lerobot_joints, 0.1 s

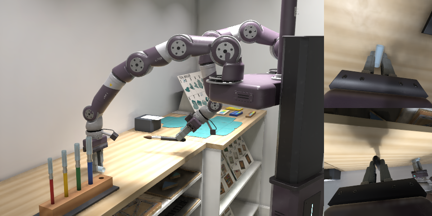R joints -40 65 27 100 0 -57 0, 394 94 943, 54 45 -71, -64 77 0, 16. L joints 37 87 13 43 -2 41 -17, 451 493 879, -5 -2 -100, -33 94 0, 21. Torso joints 924. Base. Camera -739 1174 1396, 74 -64 -20, -65 -76 0
{"right_j1.pos": -40.3, "right_j2.pos": 65.2, "right_j3.pos": 26.8, "right_j4.pos": 100.4, "right_j5.pos": 0.1, "right_j6.pos": -57.4, "right_j7.pos": 0.1, "right_grip.pos": 17, "left_j1.pos": 37.4, "left_j2.pos": 86.6, "left_j3.pos": 12.8, "left_j4.pos": 42.6, "left_j5.pos": -1.5, "left_j6.pos": 40.5, "left_j7.pos": -16.9, "left_grip.pos": 23, "t1.pos": 923.8, "forward.pos": 0.0, "left.pos": 0.0, "turn_left.pos": 0.0}

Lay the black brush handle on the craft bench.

{"right_j1.pos": -40.3, "right_j2.pos": 65.2, "right_j3.pos": 26.8, "right_j4.pos": 100.4, "right_j5.pos": 0.1, "right_j6.pos": -57.5, "right_j7.pos": 0.1, "right_grip.pos": 0, "left_j1.pos": 37.5, "left_j2.pos": 87.1, "left_j3.pos": 12.5, "left_j4.pos": 42.2, "left_j5.pos": -1.5, "left_j6.pos": 40.9, "left_j7.pos": -17.0, "left_grip.pos": 39, "t1.pos": 923.8, "forward.pos": -0.1, "left.pos": 0.0, "turn_left.pos": 0.0}
